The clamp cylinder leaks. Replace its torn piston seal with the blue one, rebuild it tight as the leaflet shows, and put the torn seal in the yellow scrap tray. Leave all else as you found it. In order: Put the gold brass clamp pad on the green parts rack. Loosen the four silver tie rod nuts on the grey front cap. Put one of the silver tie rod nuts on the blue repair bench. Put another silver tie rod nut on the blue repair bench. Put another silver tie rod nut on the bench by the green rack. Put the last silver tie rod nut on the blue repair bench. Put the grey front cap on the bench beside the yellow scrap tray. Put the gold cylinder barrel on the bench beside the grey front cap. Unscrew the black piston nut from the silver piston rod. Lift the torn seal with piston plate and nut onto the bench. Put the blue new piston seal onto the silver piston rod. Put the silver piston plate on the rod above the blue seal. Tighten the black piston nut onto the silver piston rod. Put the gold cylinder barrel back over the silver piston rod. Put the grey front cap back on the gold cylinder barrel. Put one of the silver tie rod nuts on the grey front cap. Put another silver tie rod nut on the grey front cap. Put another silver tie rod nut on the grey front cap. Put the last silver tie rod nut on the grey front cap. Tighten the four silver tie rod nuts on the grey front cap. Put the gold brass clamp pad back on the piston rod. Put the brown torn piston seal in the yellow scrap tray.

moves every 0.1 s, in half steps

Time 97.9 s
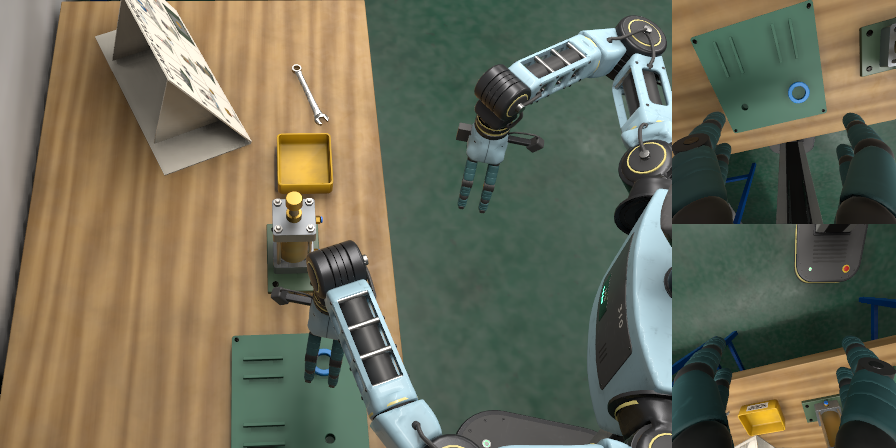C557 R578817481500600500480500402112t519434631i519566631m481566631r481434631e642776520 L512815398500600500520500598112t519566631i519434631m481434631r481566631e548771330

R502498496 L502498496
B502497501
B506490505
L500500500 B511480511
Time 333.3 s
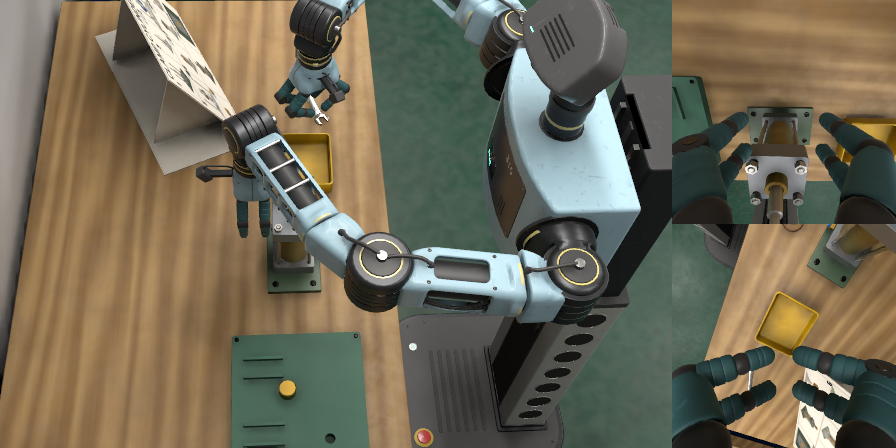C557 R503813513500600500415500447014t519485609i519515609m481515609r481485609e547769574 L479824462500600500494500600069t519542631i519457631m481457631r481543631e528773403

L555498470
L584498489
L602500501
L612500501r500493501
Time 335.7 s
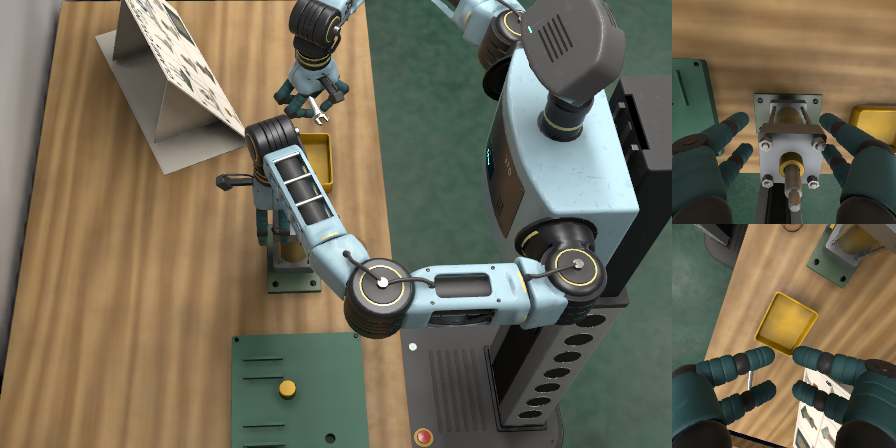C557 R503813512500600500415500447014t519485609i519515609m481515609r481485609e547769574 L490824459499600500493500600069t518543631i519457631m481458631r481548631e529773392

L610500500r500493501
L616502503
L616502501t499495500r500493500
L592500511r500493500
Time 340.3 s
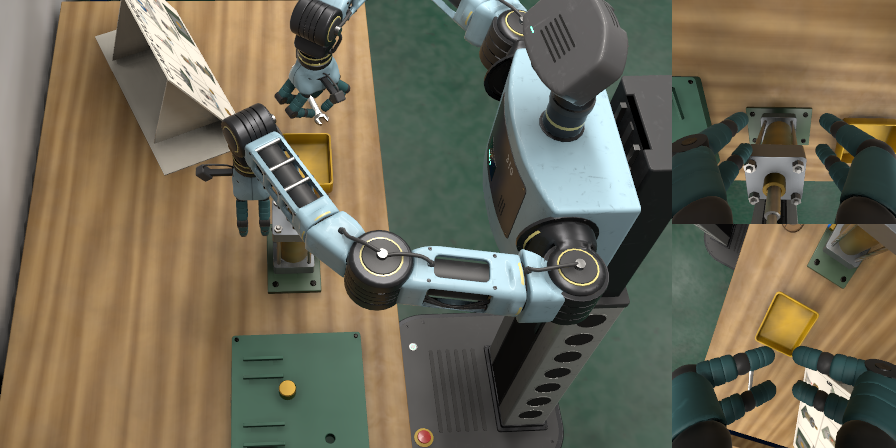C557 R503813512500600500415500447014t519485609i519515609m481515609r481485609e547769574 L479824463500600500494500600069t518543631i519457631m481458631r481543631e528773405

L504500478
L510498461
L538498463
L571498480
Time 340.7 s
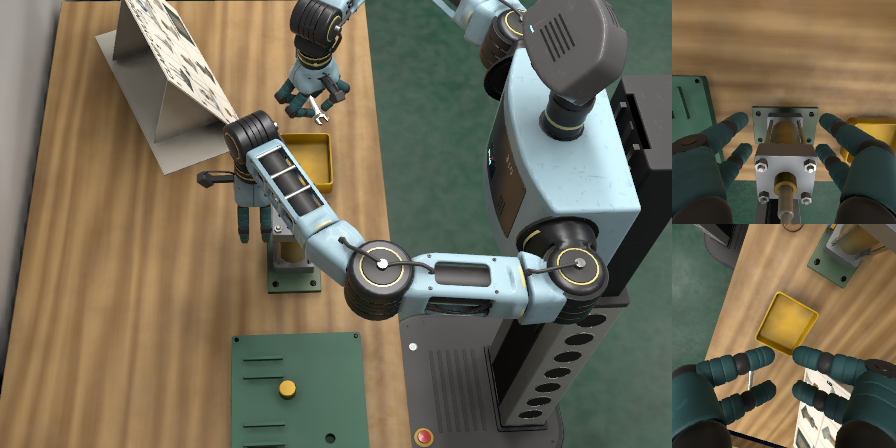C557 R503813513500600500415500447014t519485609i519515609m481515609r481485609e547769574 L479824460500600500494500600069t518543631i519457631m481458631r481543631e528773399

L597500495
L610502502
L612500501r500493501
L610502500r500493501
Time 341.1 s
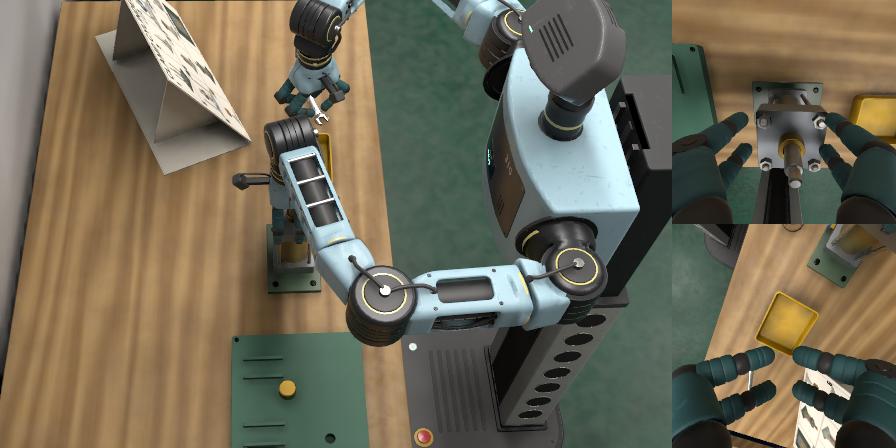C557 R503813513500600500415500447014t519485609i519515609m481515609r481485609e548769574 L496824460499600500493499600075t519548630i519457631m481458631r481546631e529773390

L611502498t500494501
L602502502r500491501
L571502521r500497500
L540500535t498491501r500501500
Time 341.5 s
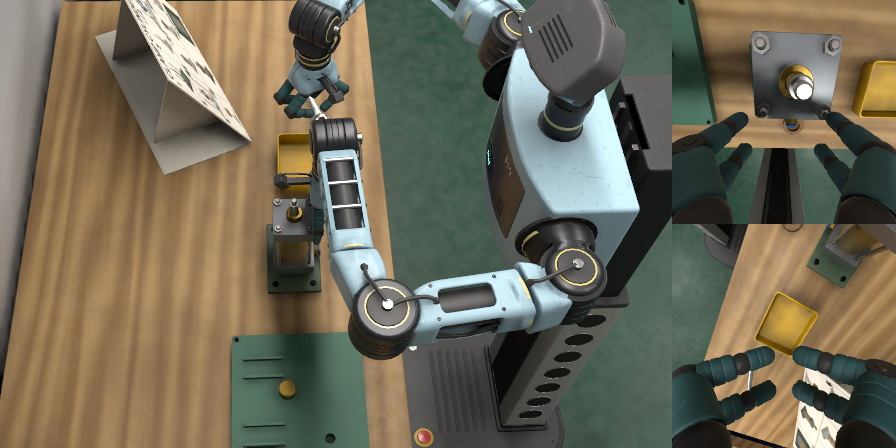C557 R503813512500600500415500447014t519485609i519515609m481515609r481485609e547769574 L512824461499600500493500600073t519546631i519457631m481458631r481541631e530774386

L484500529t499494500
L438500516t500499500
L406500501t500501500
L395500495
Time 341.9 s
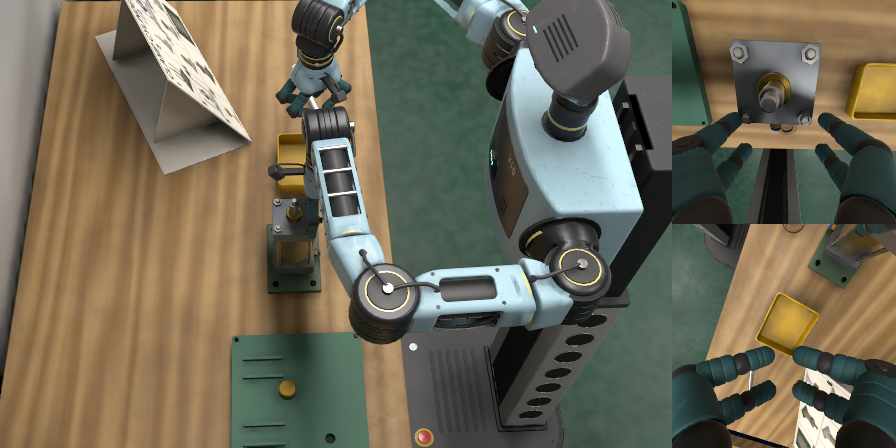C557 R504813512500600500415500447014t519485609i519515609m481515609r481485609e547769574 L506824464500600499493501600074t519542631i519451630m481458631r481542631e529774392

L393502494i500507501
L395502495i500505501
L393502494i500504501m500507501
L397502493i500509501m500505501
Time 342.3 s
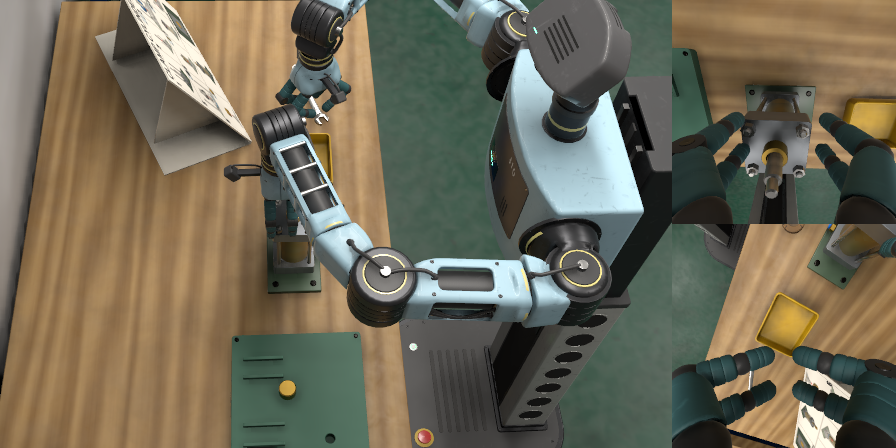C557 R504813512500600500415500447014t519485609i519515609m481515609r481485609e547769574 L491824464501600499493501600073t519542631i519453631m481455631r481543631e528773400

L431500476i500503500
L469500461i500499500m500510501
L524500464m500506500
L570498480m500501500
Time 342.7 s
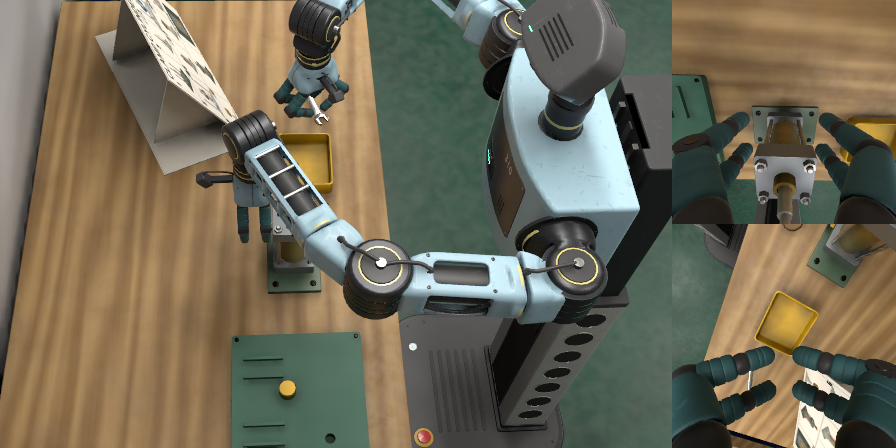C557 R503813513500600500415500447014t519485609i519515609m481515609r481485609e547769574 L480824459501600500493500600068t519542631i519458631m481459632r481543631e528773399

L597496493m500499500
L612500501m500498500
L610500500r500493501
L608504502r500493501
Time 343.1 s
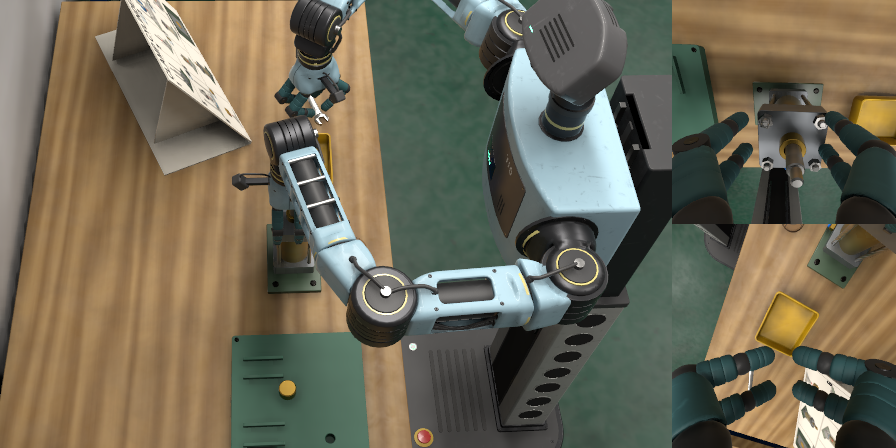C557 R503813513500600500415500447014t519485609i519515609m481515609r481485609e548769574 L496823459499600501493499600075t520549631i519457631m481458631r481545631e529773389

L612502501r500495500
L605502503t499497500r500490500
L573502521t499497500r500497500
L540502535r500501500
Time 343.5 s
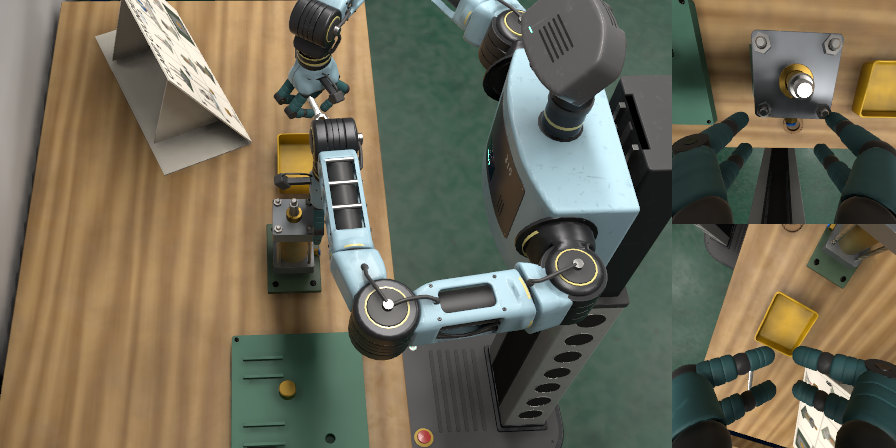C557 R503813512500600500415500447014t519485609i519515609m481515609r481485609e547769574 L512824461499600500493500600072t519546631i519457631m481457631r481541631e530774386

L481500531
L436500515t501500500r500502500
L408500501
L397500495t500502500i500502500
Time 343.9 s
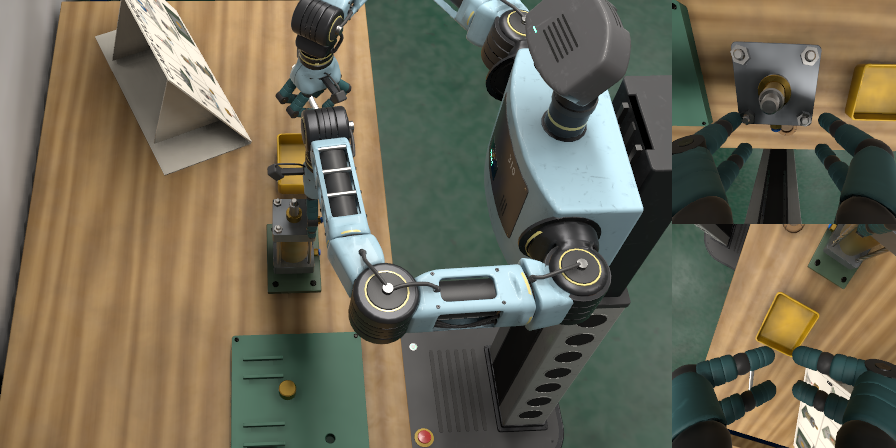C557 R504813512500600500415500447014t519485609i519515609m481515609r481485609e547769574 L508824464500600499493501600075t518542631i519451631m481457631r481542631e529774392

L395502495i500507500
L395502493t500501500i500505500
L393502494i500504500m500508500
L397502493i500509501m500505500
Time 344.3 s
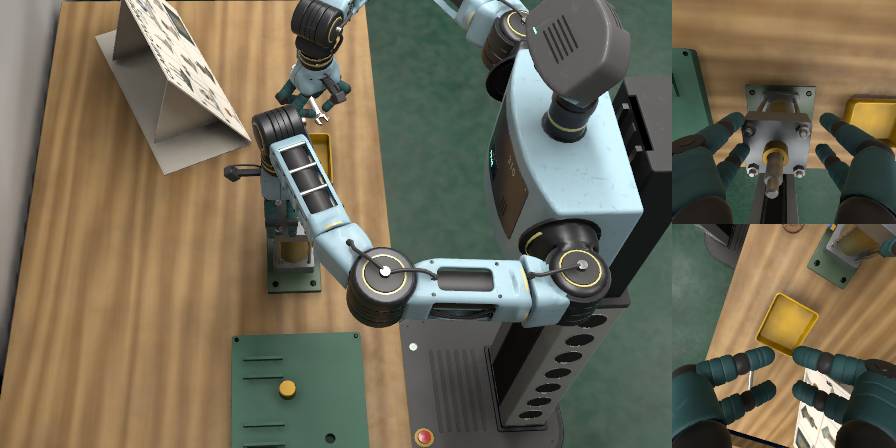C557 R504813512500600500415500447014t519485609i519515609m481515609r481485609e547769574 L488824463501600499493501600071t519543631i519455631m481455631r481543631e528773400

L431502476i500503500m500504500
L469500461i500499500m500510501
L526498464
L570496480m500501500
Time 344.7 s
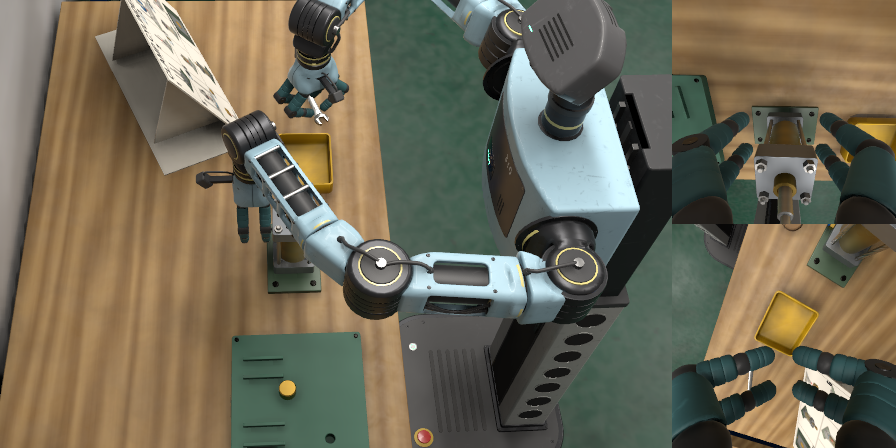C557 R503814513500600500415500447014t519485609i519515609m481515609r481485609e547769574 L480824459501600500493500600069t519543631i519458631m481459631r481543631e528773399

L597496493m500498500
L610502502
L610500500r500493501
L608502502r500494500
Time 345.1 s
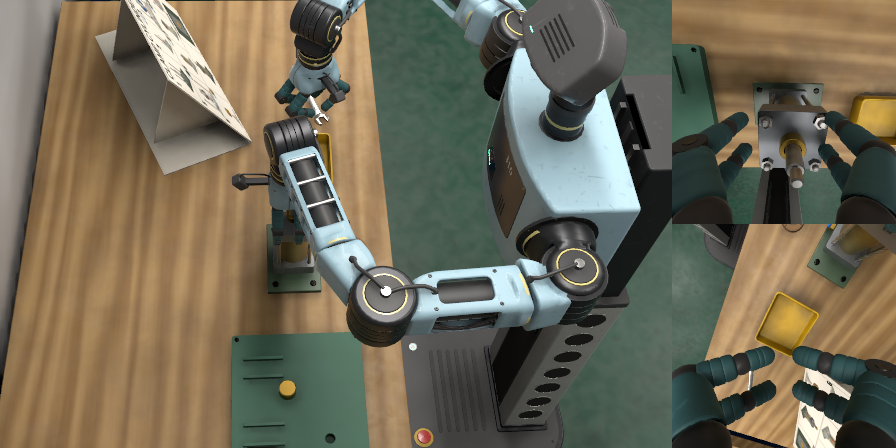C557 R503813513500600500415500447014t519485609i519515609m481515609r481485609e548769574 L496823460499600501493499600076t520549631i519457631m481457631r481545631e529773390

L612502501t498493500r500495500
L605502503t499496500
L573502521r500497500
L538502534t498491501r500501500
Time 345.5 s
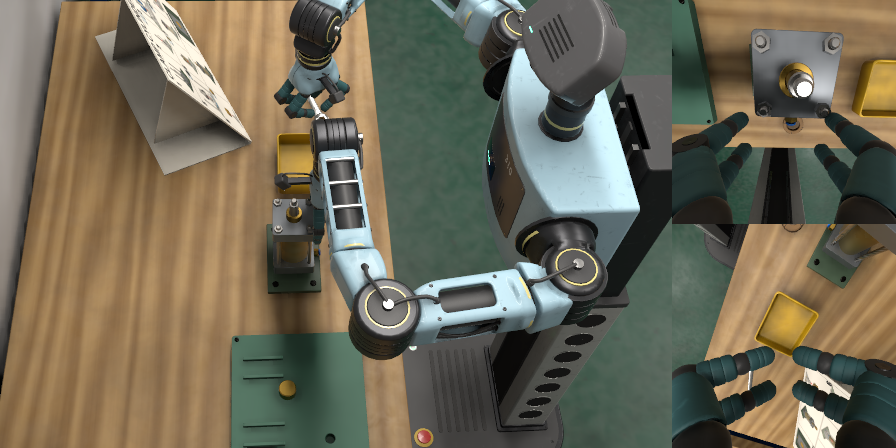C557 R503813512500600500415500447014t519485609i519515609m481515609r481485609e547769574 L512824461499600500493500600071t519545631i519457631m481457631r481541631e530774386

L481500531
L436500515t500500501
L408500501t500502500
L395500495r500501500
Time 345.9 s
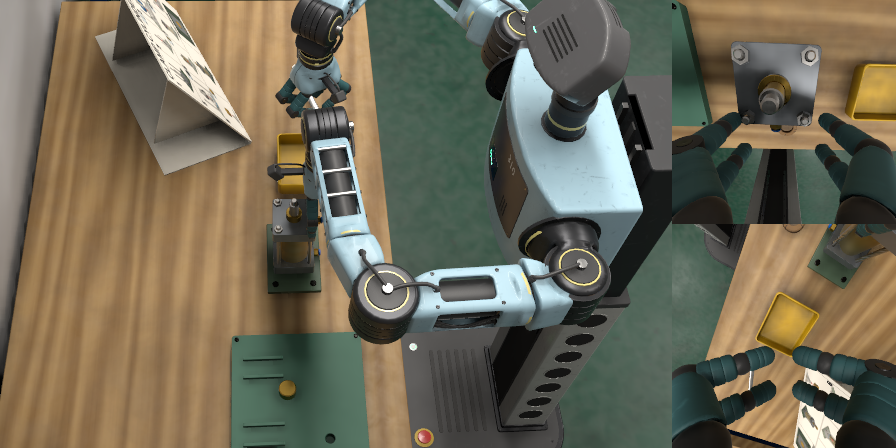C557 R504813512500600500415500447014t519485609i519515609m481515609r481485609e547769574 L506824464500600499493501600075t518542632i519451630m481457631r481542631e529774392

L395502495i500507501
L395500493i500505501
L395502495i500504501m500508501
L399502496i500509501m500505500
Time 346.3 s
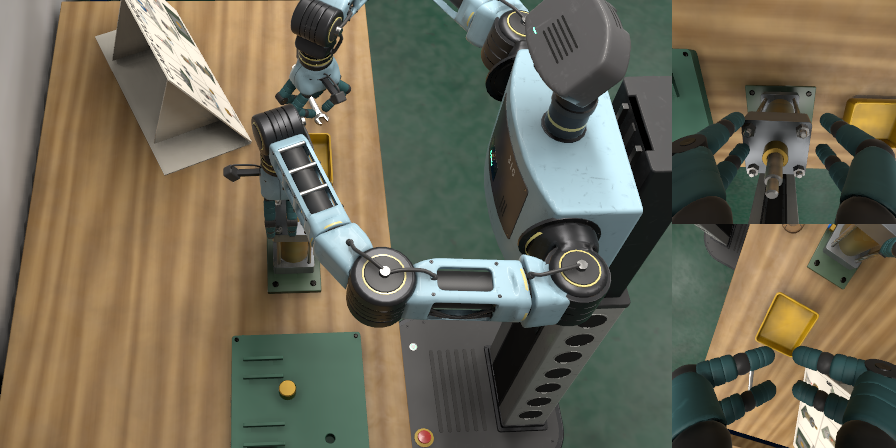C557 R504813512500600500415500447014t519485609i519515609m481515609r481485609e547769574 L488824464501600499493501600072t518543631i519455631m481455631r481543631e528773400

L431502496i500503500m500504500
L464500499i500499500m500511501
hold
Lm500501500
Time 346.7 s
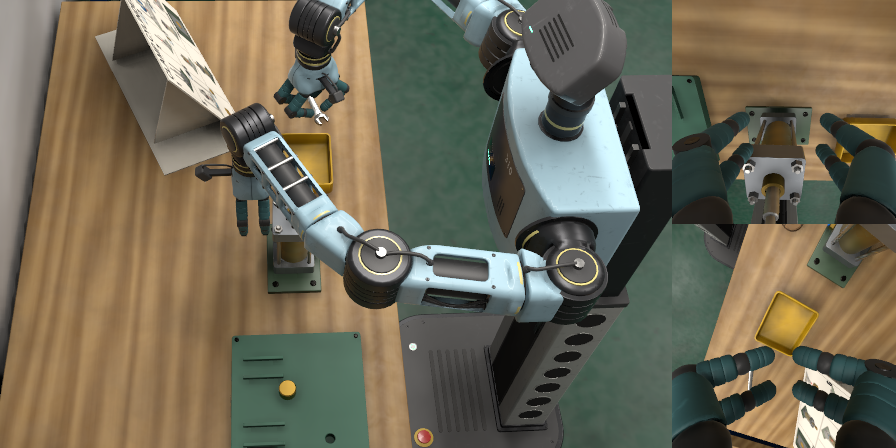C557 R503813513500600500415500447014t519485609i519515609m481515609r481485609e547769574 L479824464501600500494500600069t518543631i519458632m481459631r481543631e528773405

Lm500498500
hold
L500498498
L502498488
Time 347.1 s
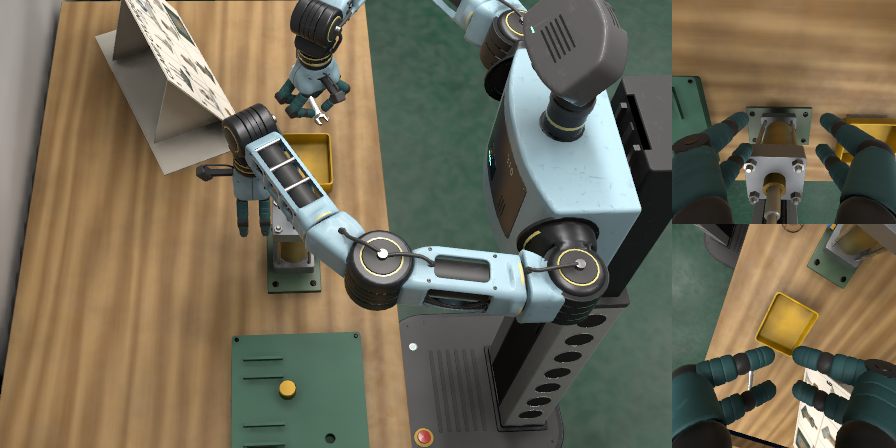C557 R503813512500600500415500447014t519485609i519515609m481515609r481485609e547769574 L479824463500600500494500600070t518543631i519457632m481458631r481543631e528773405

L504498468
L525498460
L555500470
L584500487
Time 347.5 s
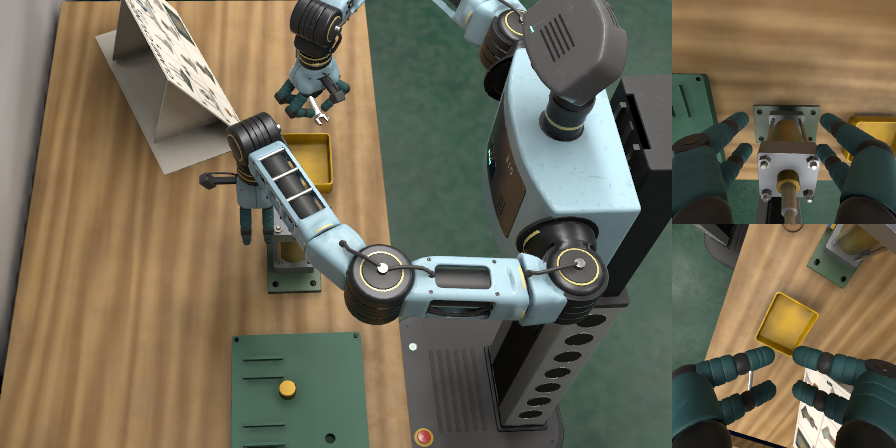C557 R503813512500600500415500447014t519485609i519515609m481515609r481485609e547769574 L482824459499600500494500600070t518543631i519457632m481458631r481543631e529773397

L602500499
L614500501r500492501
L612500501r500492501
L612504501r500494501
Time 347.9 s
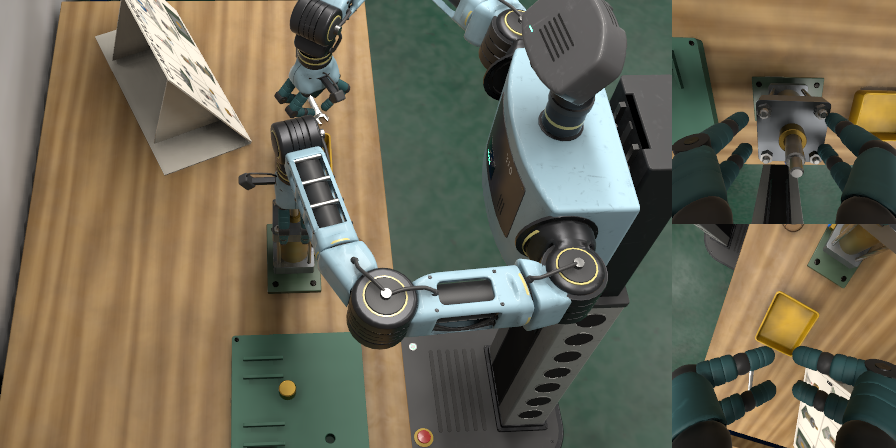C557 R503813513500600500415500447014t519485609i519515609m481515609r481485609e548769574 L496823459499600501493499600075t519548631i519457632m481458631r481545631e530773388

L610504500t500496501r500491501
L590502510t500497500
L560502527r500499500
L511500527t499491500r500502500
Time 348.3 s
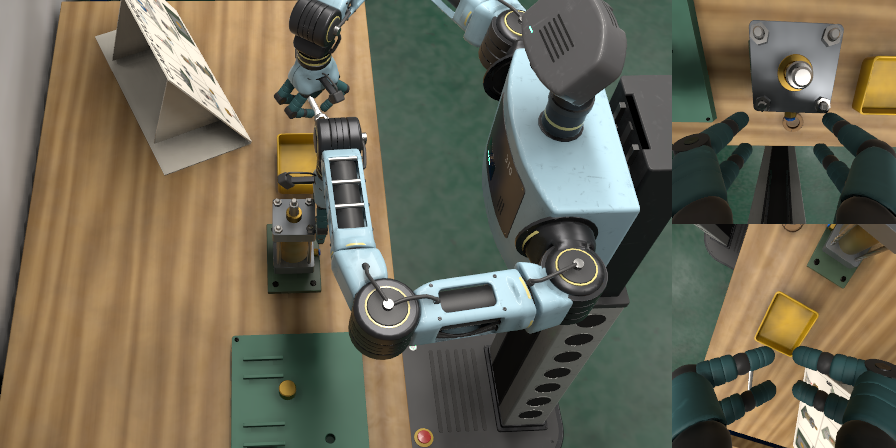C557 R503813512500600500415500447014t519485609i519515609m481515609r481485609e547769574 L513824461499600500493500600070t519544631i519457632m481458631r481541632e530774386

L458500518t500498500
L419500506t500501500
L400500498
L397502495i500504500
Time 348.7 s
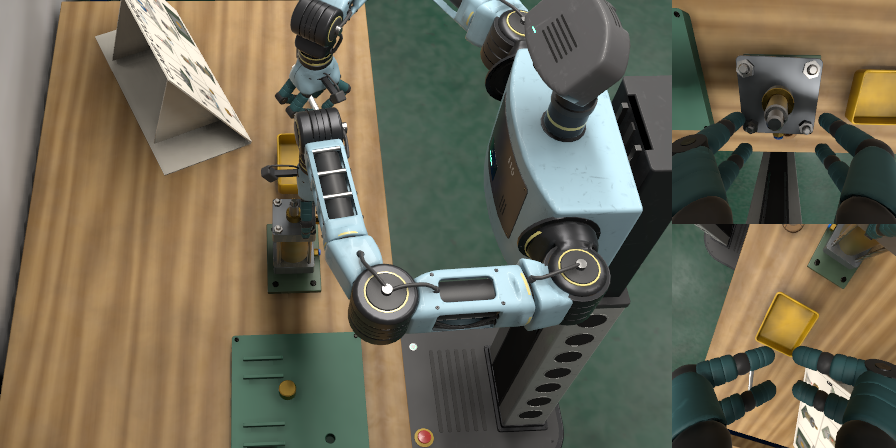C557 R504813512500600500415500447014t519485609i519515609m481515609r481485609e547769574 L503824464501600499493501600072t518542631i519454631m481458631r481542632e529774392

L397502493t500501500
L395502493i500505500
L395500495m500504500
L415500495
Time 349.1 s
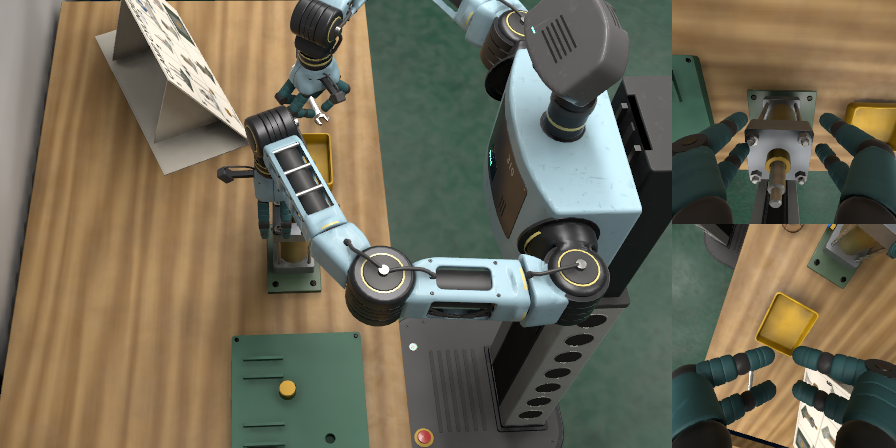C557 R503813512500600500415500447014t519485609i519515609m481515609r481485609e547769574 L486824463502600499493501600069t518543631i519457631m481454631r481542632e528773400

L447500497i500501500m500505500
Li500499500m500506500
Lm500501500
hold
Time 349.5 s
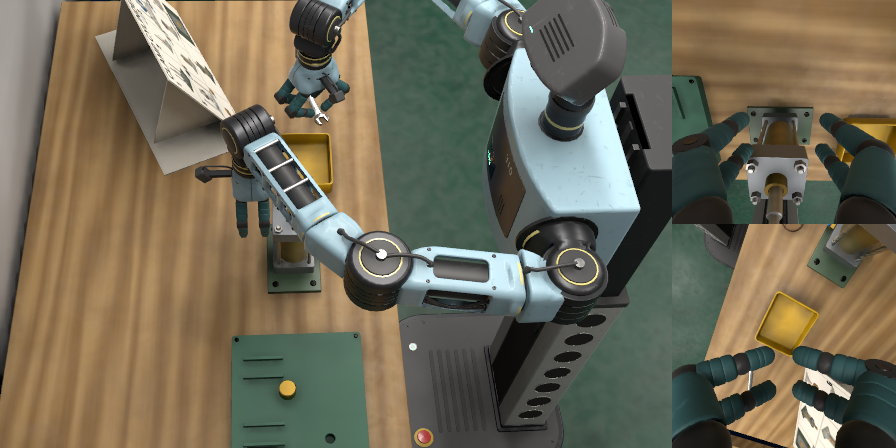C557 R503813512500600500415500447014t519485609i519515609m481515609r481485609e547769574 L479824463501600500494500600069t518543631i519458631m481458631r481542632e528773404

L503498496
Lm500499500
hold
L503498496
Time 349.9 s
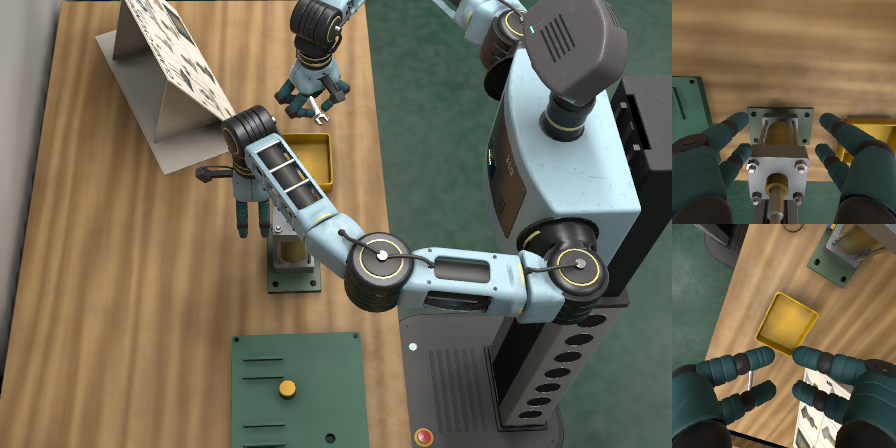C557 R503813512500600500415500447014t519485609i519515609m481515609r481485609e547769574 L479824463500600500494500600069t518543631i519458631m481458631r481542632e528773404

hold
hold
hold
hold
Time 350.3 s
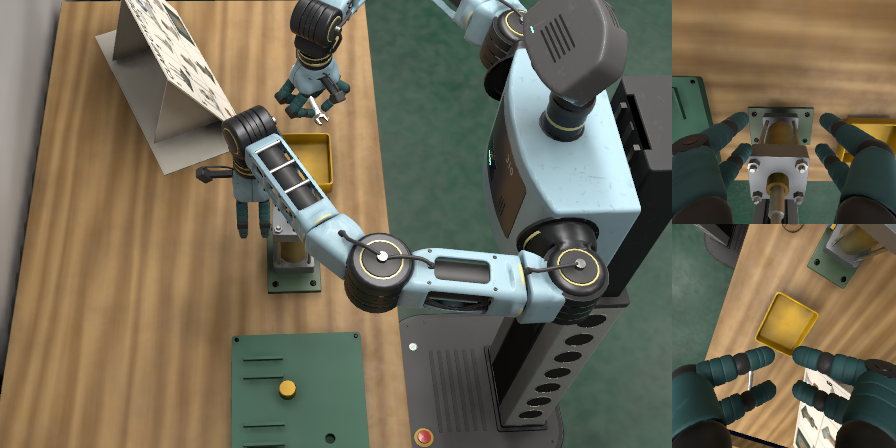C557 R503813512500600500415500447014t519485609i519515609m481515609r481485609e547769574 L479824462500600500494500600069t518543631i519458631m481457631r481542632e528773404

R497502485500502500500 L502482498t500488500i500512500m500512500r500489500
R490506467500504500500 L504464493500504500500
R481510443500508500500 L509456467500520500500t500489500i500511500m500511500r500489500
R473514425500510500500 L516462434500538500500t500496499i500507499m500507499r500494499
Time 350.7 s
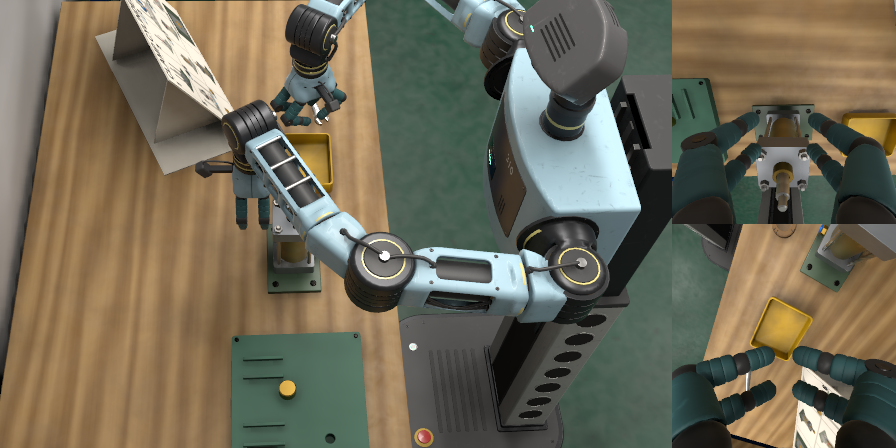C557 R501815507500600500413500450014t519485609i519515609m481515609r481485609e544769571 L479819460500600500500500600046t518531631i519469631m481469631r481532632e528771402

R464518405500512500500 L525476397500560500500t500486497i500521495m500521495r500480495
R459522392500514500500 L530488372500574500500t500496499i500507499m500506499r500493498
R457524383500516502500 L535496358500582498500t500502501i500497501m500497501r500502501
R457524383500516502500 L536500354500586498500r500508502
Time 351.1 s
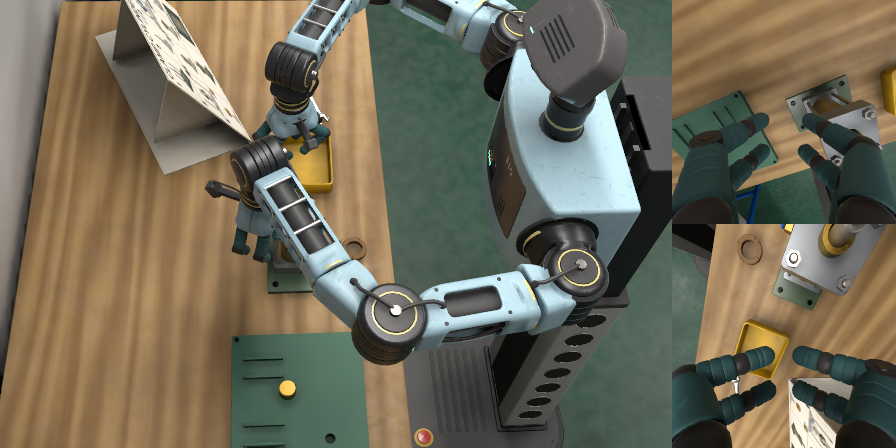C557 R494818489501600500410501457014t519485609i519515609m481515609r481485609e532770557 L484816439499600500540500591035t518527630i519476630m481475630r481525630e531770382

R461522392499516504500 L536502354498586498500
R466522407500514502500 L536506356498586498500
R477530434 L535522360498584498500
R488538461498506502500 L534542366498582498500i500499500
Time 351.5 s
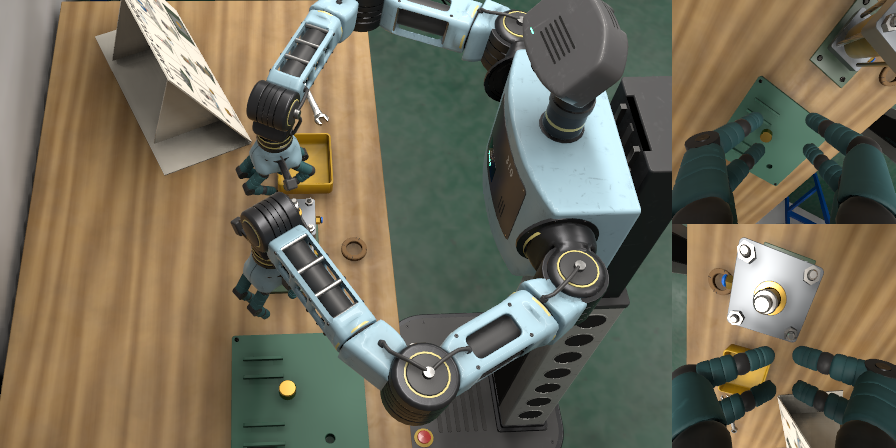C557 R488823474501600501407501464014t519485609i519515609m481515609r481485609e524771542 L489819415499600501579500561041t518529631i519472631m481472631r481529631e541772362

R495536483 L531566378498576498500
R499526496 L529584390498568498500
R502512500500500502500 L526596401498560498500
R502504502 L522598411498554500500
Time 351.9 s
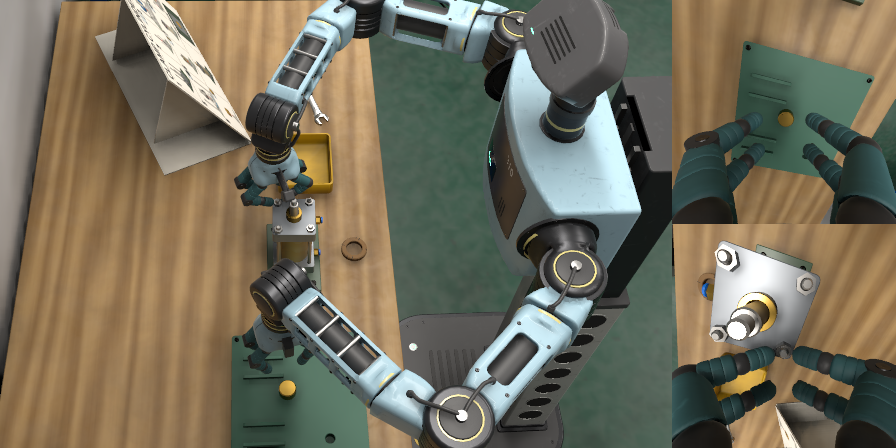C557 R487827472500600500406500465014t519485609i519515609m481515609r481485609e524773540 L494833396500600501597500525041t518529631i519471631m481472631r481529631e553778350

L519592428498544500500
L515580446500534500500
L510564469500520500500
L507550487
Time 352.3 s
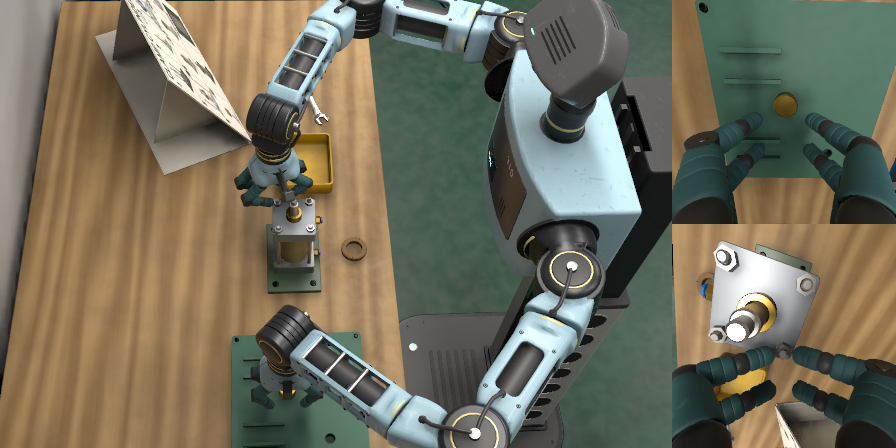C557 R487827472500600500406500465014t519485609i519515609m481515609r481485609e524773540 L496846387500600501600500506041t518529631i519471631m481472631r481529631e559782345

L502528498
hold
L502502500
hold
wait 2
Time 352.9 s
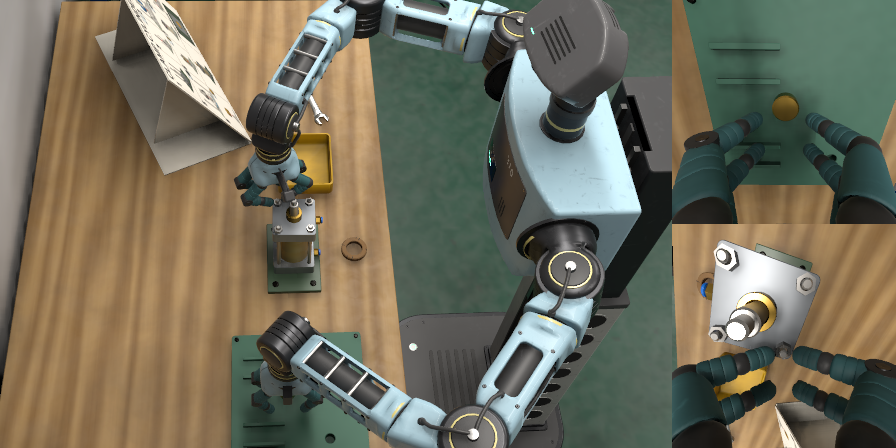C557 R487827472500600500406500465014t519485609i519515609m481515609r481485609e524773540 L496849387500600501600500506041t518529631i519471631m481472631r481529631e560783345

L504498503
R504500503 L503498505
L503498507
hold
R502498502
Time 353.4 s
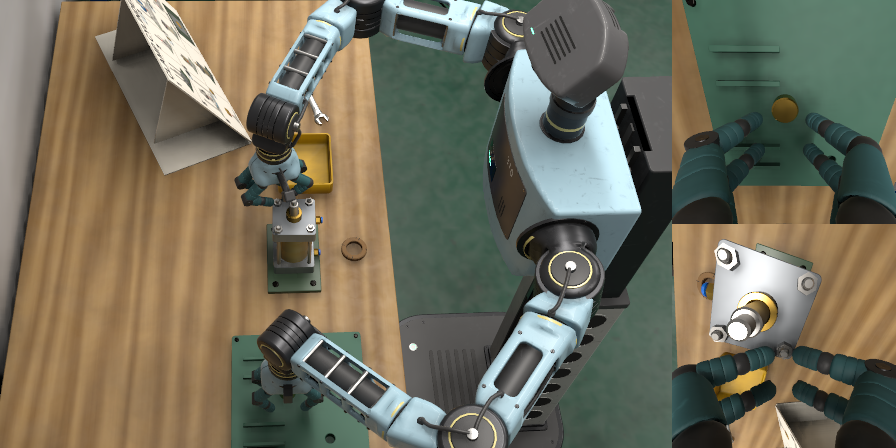C557 R487827473500600500406500465014t519485609i519515609m481515609r481485609e524774540 L496849387500600500600500506041t518529631i519471631m481472631r481529631e559783345

R502498502
L502498500
Rt500505500i500495500m500495500r500505500
hold
Rt500505500i500495500m500495500r500505500
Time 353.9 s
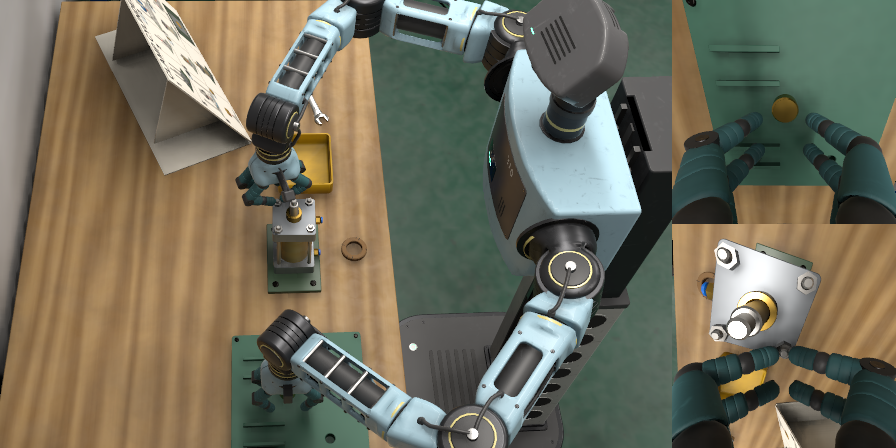C557 R487827473500600500406500465006t519489609i519511609m481511609r481489609e524773540 L496849387500600501600500506041t518529631i519471631m481472631r481529631e559783345

Rt500505500i500495500m500495500r500505500
Rt500503500i500497500m500495500r500505500
Rt500499500i500501500m500495500r500505500
Rt500503497i500495496m500497497r500503497
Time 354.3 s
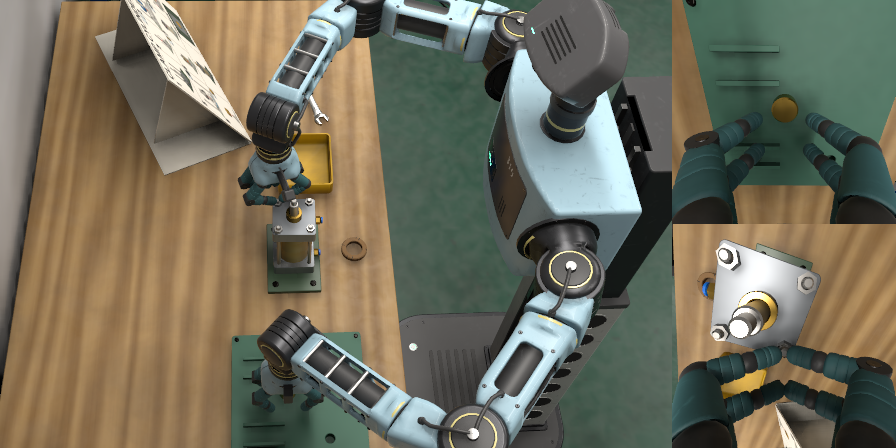C557 R487827473500600500406500465004t519491610i519510610m481507609r481493610e524773540 L496849387500600500600500506041t518529631i519471631m481472631r481529631e559783345

Rt500508494i500488491m500491492r500509492
Rt500506496i500491494m500494494r500507494
Rt500507495i500490493m500494495r500507494
Ri500489493m500494495
Rt500508495i500489492m500493495r500507494
hold
Rt500508494i500488491m500492494r500508493
hold
Rt500509493i500486489m500491492r500509492
hold
Rt500510493m500490492r500510492
Rt500510492i500485488m500490492r500511491
hold
Rt500511491i500484486m500489490r500511490
hold
Ri500483486m500488490r500512490
Rt500512490i500483485m500488489r500513489
hold
Ri500482484m500487489r500513488
Rt500513489i500481483m500486488r500514487
hold
R502500502500504500500t500513488i500480482m500486487r500515486
R504500503500522500500
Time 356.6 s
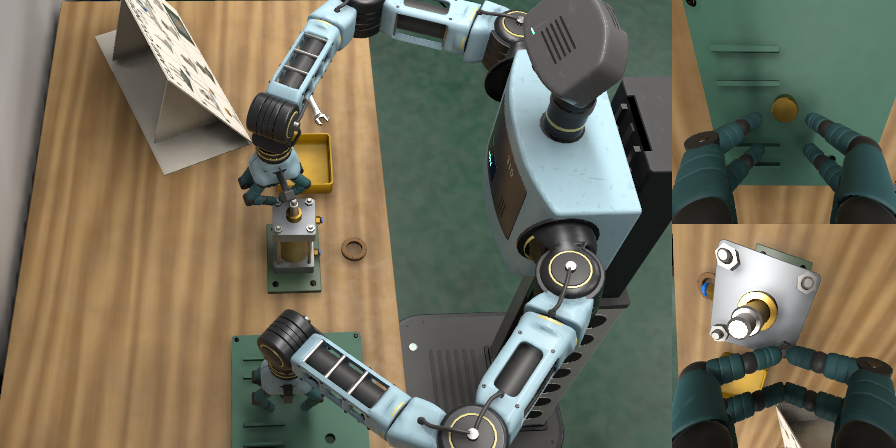C557 R487827473500600500406500466003t519491609i519510609m481505606r481495607e524773540 L496849387500600500600500506041t518529631i519471631m481472631r481529631e559783345

R507500504500544500500t500514488i500480481m500485486r500515485
R509500504500560500500
R511500504500566500500
R512500502500568500500
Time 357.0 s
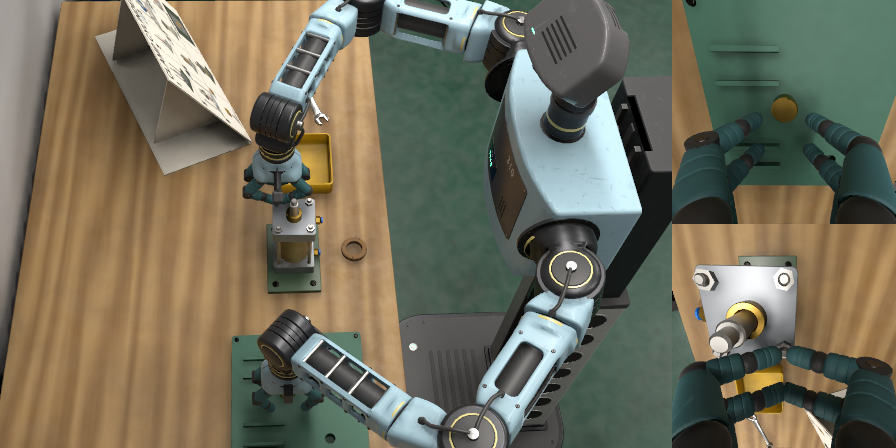C557 R489827473500600500400500498003t519491609i519510609m481505606r481495607e524774541 L496849387500600501600500506041t518529631i519471631m481472631r481529631e559783345

R512500502500564500500
R510500502500546500500
hold
hold
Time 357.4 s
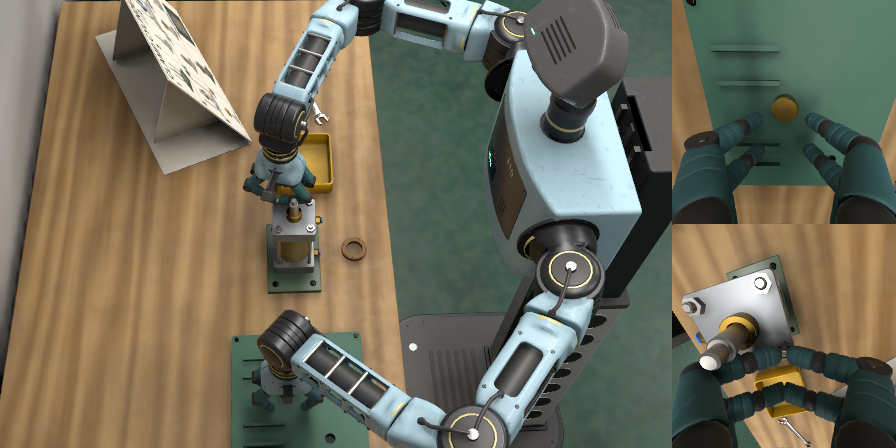C557 R490827473500600500403500523003t519491609i519510609m481505606r481495607e524774542 L496849387500600501600500506041t518529631i519471631m481472631r481529631e559783345

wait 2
Rt500508494i500488491m500492493r500508493
Rt500499500i500500501m500500501r500500499
Rt500498500i500502500m500502500r500498500
R504500503500502500500t500495500i500505500m500504500r500496500
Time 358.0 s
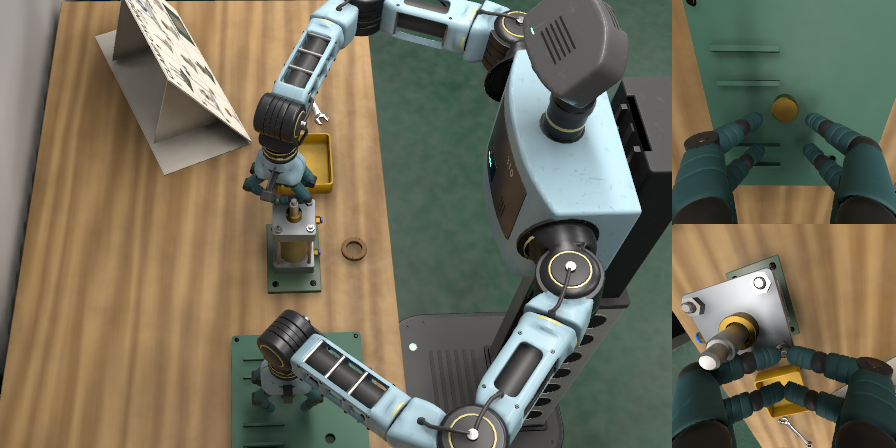C557 R490827473500600500403500523005t519489609i519511609m481507607r481493608e524774542 L496849387500600501600500506041t518529631i519471631m481472631r481529631e559783345

Rt500494500i500507500m500507500r500493500
R502500502500494500500t500496500i500505500m500507501r500493501
R498498502500458500500i500502500
R491498502500418500500m500503501r500497501
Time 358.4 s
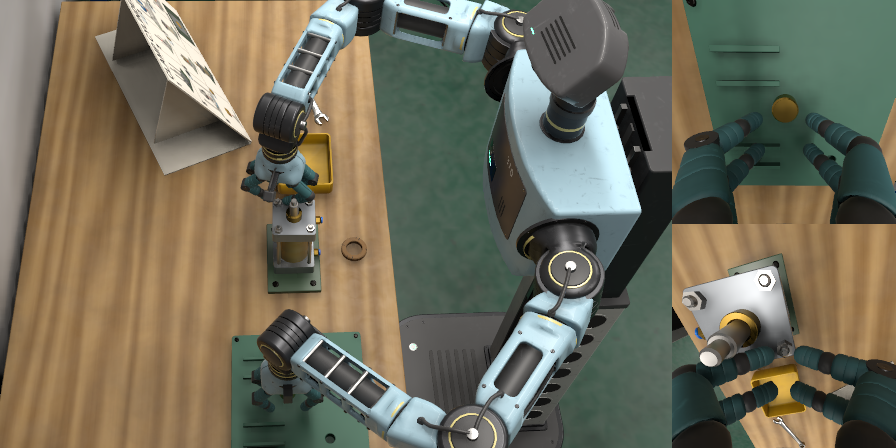C557 R490827473500600500401500512015t519485609i519516610m481514608r481486608e524774542 L496849387500600500600500506041t518529631i519471631m481472631r481529631e559783345

R487498502500390500500i500499500
R484500499500378500500m500501501
R483500494500376500500
R484500491500382500500
